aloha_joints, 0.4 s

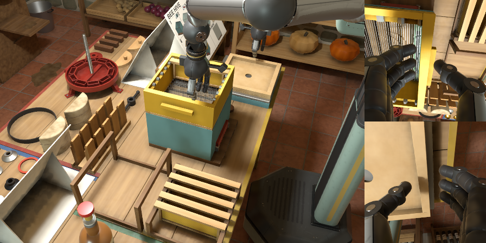R joints 74 59 -124 104 -48 -20 -134, 372 -365 116, -2 -6 -100, -9 -99 6, 41, tips 0 -30 145, 23 29 146, 0 29 147, -23 29 147. L joints 107 50 -124 105 -65 8 49, 508 289 337, 0 -6 -100, 8 100 -6, 26, tips 0 22 145, 23 -22 147, 0 -21 147, -23 -22 147. Torso joints 940. Base. Camera 285 1189 1084, 21 -69 -69, -96 -28 -1
[1.876, 0.874, -2.162, 1.838, -1.129, 0.135, 0.854, 0.20, 0.000, 0.022, 0.145, 0.023, -0.022, 0.147, 0.000, -0.021, 0.147, -0.023, -0.022, 0.147, 1.294, 1.023, -2.163, 1.808, -0.831, -0.351, -2.339, 0.33, 0.000, -0.030, 0.145, 0.023, 0.029, 0.146, 0.000, 0.029, 0.147, -0.023, 0.029, 0.147, 0.940, 0.000, 0.000, 0.000]

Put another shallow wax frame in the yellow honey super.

[1.868, 1.124, -2.188, 1.761, -1.178, 0.110, 0.525, 0.21, 0.000, 0.023, 0.145, 0.023, -0.022, 0.146, 0.000, -0.021, 0.147, -0.023, -0.022, 0.147, 1.293, 1.020, -2.163, 1.804, -0.830, -0.349, -2.340, 0.33, 0.000, -0.031, 0.145, 0.023, 0.028, 0.146, 0.000, 0.028, 0.146, -0.023, 0.029, 0.147, 0.941, 0.000, 0.000, 0.001]
